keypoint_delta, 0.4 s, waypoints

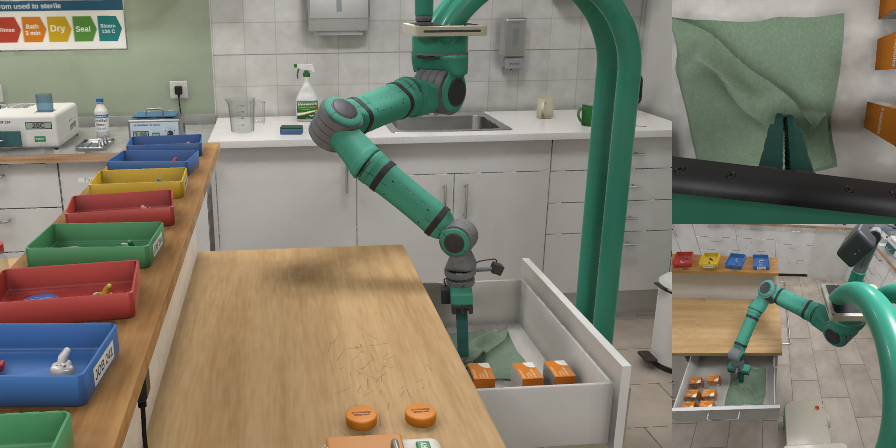R 286 802 1601, 7 100 -1, -12 0 -99, 4. Camera 1507, 0 29 96, 100 1 0

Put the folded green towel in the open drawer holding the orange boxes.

R513487490484500530516500485
